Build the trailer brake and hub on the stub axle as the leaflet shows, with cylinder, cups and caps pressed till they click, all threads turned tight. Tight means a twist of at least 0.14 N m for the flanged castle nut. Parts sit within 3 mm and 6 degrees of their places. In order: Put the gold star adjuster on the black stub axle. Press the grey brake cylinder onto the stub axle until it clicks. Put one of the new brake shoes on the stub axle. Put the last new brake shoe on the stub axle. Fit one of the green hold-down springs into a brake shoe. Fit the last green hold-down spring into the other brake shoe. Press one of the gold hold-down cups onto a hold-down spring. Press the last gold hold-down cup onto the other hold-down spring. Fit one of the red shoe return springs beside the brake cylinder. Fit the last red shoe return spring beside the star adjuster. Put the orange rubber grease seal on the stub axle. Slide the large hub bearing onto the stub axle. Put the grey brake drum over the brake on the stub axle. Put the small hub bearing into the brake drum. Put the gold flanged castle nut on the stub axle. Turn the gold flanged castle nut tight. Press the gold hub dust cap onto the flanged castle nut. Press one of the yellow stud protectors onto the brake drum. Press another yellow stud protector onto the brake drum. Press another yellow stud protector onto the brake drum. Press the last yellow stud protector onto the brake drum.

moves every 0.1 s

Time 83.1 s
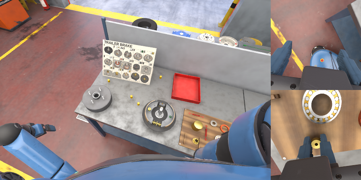C557 R647721279500600500535500594020e571653257 L378676290486596524587500549094e443656233

R486484508
R476480515
R466479524
R459479531
R455480535
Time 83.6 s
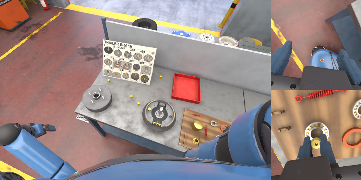C557 R633711289501600500535500594020e560655256 L378676290486596524587500549094e443656233

R455481536
R455483536
R455484537
R453486536
R451487534
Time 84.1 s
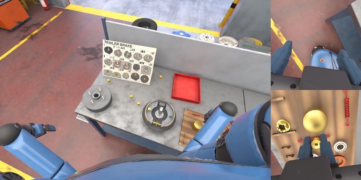C557 R605701311501600500535500594020e552656253 L378676290486596524587500549094e443656233

R448489530
R447492527
R445494522
R443495516
R444497510
